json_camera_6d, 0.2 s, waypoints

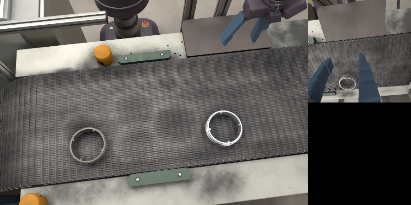R 335 -226 942, 1 35 94, 98 -17 5, 92. Camera 983, -1 -34 -94
{"arm": {"position": [0.335, -0.226, 0.942], "rotation": [-0.174, -0.920, 0.350, 0.985, -0.167, 0.053], "gripper": 0.092}}

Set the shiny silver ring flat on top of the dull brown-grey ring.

{"arm": {"position": [0.323, -0.189, 0.943], "rotation": [-0.282, -0.872, 0.399, 0.959, -0.270, 0.088], "gripper": 0.071}}
